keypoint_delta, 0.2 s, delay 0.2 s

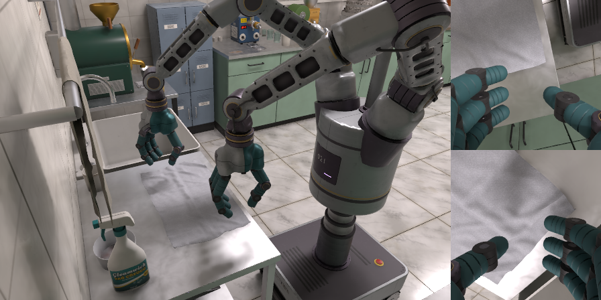R -271 742 1165, -1 100 1, -92 -1 39, 56, tips 0 -43 232, 37 41 235, 0 41 234, -37 41 235. L 43 704 828, 1 100 0, 99 -1 15, 56, tips 0 43 231, 37 -41 235, 0 -41 234, -37 -41 235. Camera 1695, 0 52 86, 100 0 0

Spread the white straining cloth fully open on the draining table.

R514497504503498520501500478t500501500i500500500m500500500r500499500 L463509504495501505498499491t500500500i500500500m500500500r500500500
